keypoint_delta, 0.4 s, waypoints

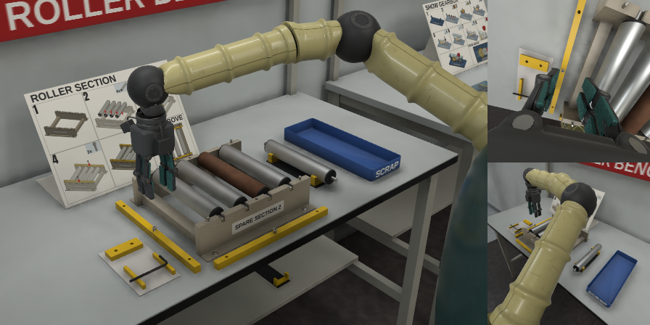R -198 647 1113, 0 100 0, 77 0 64, 44. Camera 783, 0 47 88, 100 1 0

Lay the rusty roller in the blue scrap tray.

R620485610501499500501499500
